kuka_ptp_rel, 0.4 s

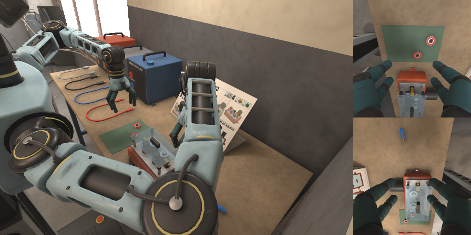R joints 107 71 -89 116 -77 102 46, 407 -289 1063, 0 2 -100, -100 0 0, 60, tips 19 -38 131, 19 38 131, -19 38 131, -19 -38 131. L joints 116 48 -108 122 -72 74 69, 386 114 1001, 0 -14 -99, 100 -1 0, 74, tips 18 45 131, 19 -45 131, -19 -46 131, -19 45 131. Torso joints 687. Base. Camera 87 -562 1456, 56 59 -58, 75 -65 6

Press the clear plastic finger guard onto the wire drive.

R: PTP_REL {A1 -0.07, A2 1.94, A3 0.79, A4 -2.78, A5 -0.80, A6 1.66, A7 -4.60}
R: GRIP(60.3)
